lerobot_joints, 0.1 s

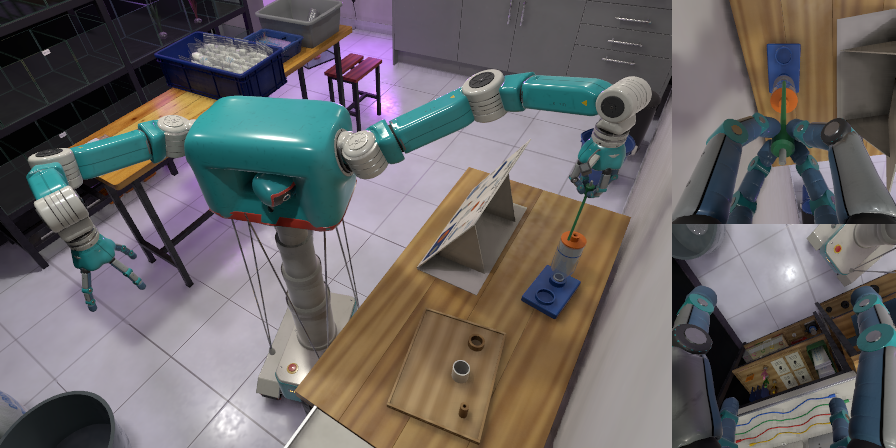R joints 95 50 -65 85 -78 104 147, 494 -189 353, 0 0 -100, 0 100 0, 126, tips 0 -73 123, 72 0 123, 0 72 123, -72 0 123. L joints 77 134 -79 61 -74 106 -126, 79 783 401, 1 0 -100, 28 -96 1, 12, tips 0 12 122, 13 0 123, 0 -13 122, -12 0 123. Torso joints 509. Base. Camera 930 525 1083, -66 -26 -70, -27 96 -10
{"right_j1.pos": 95.0, "right_j2.pos": 50.2, "right_j3.pos": -65.0, "right_j4.pos": 84.7, "right_j5.pos": -77.9, "right_j6.pos": 103.6, "right_j7.pos": 146.8, "right_grip.pos": 100, "right_thumb_x.pos": 0.0, "right_thumb_y.pos": -72.6, "right_thumb_z.pos": 123.2, "right_index_x.pos": 72.4, "right_index_y.pos": 0.0, "right_index_z.pos": 123.3, "right_middle_x.pos": 0.0, "right_middle_y.pos": 72.4, "right_middle_z.pos": 123.3, "right_ring_x.pos": -72.4, "right_ring_y.pos": 0.0, "right_ring_z.pos": 123.3, "left_j1.pos": 77.3, "left_j2.pos": 133.7, "left_j3.pos": -79.1, "left_j4.pos": 61.2, "left_j5.pos": -73.7, "left_j6.pos": 105.8, "left_j7.pos": -126.3, "left_grip.pos": 10, "left_thumb_x.pos": 0.0, "left_thumb_y.pos": 12.2, "left_thumb_z.pos": 122.5, "left_index_x.pos": 13.3, "left_index_y.pos": 0.0, "left_index_z.pos": 122.7, "left_middle_x.pos": 0.0, "left_middle_y.pos": -13.3, "left_middle_z.pos": 122.2, "left_ring_x.pos": -12.2, "left_ring_y.pos": 0.0, "left_ring_z.pos": 122.9, "t1.pos": 509.5, "forward.pos": 0.0, "left.pos": 0.0, "turn_left.pos": 0.0}

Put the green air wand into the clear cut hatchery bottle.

{"right_j1.pos": 95.1, "right_j2.pos": 50.2, "right_j3.pos": -64.9, "right_j4.pos": 84.6, "right_j5.pos": -77.9, "right_j6.pos": 103.7, "right_j7.pos": 146.8, "right_grip.pos": 100, "right_thumb_x.pos": 0.0, "right_thumb_y.pos": -72.5, "right_thumb_z.pos": 123.2, "right_index_x.pos": 72.3, "right_index_y.pos": 0.0, "right_index_z.pos": 123.3, "right_middle_x.pos": 0.0, "right_middle_y.pos": 72.3, "right_middle_z.pos": 123.3, "right_ring_x.pos": -72.3, "right_ring_y.pos": 0.0, "right_ring_z.pos": 123.3, "left_j1.pos": 73.9, "left_j2.pos": 133.9, "left_j3.pos": -80.6, "left_j4.pos": 53.8, "left_j5.pos": -72.4, "left_j6.pos": 105.1, "left_j7.pos": -134.5, "left_grip.pos": 0, "left_thumb_x.pos": 0.0, "left_thumb_y.pos": -1.2, "left_thumb_z.pos": 115.0, "left_index_x.pos": -7.6, "left_index_y.pos": 0.0, "left_index_z.pos": 109.8, "left_middle_x.pos": 0.0, "left_middle_y.pos": 6.1, "left_middle_z.pos": 110.2, "left_ring_x.pos": 8.2, "left_ring_y.pos": 0.0, "left_ring_z.pos": 110.5, "t1.pos": 509.2, "forward.pos": 0.0, "left.pos": 0.0, "turn_left.pos": 0.0}
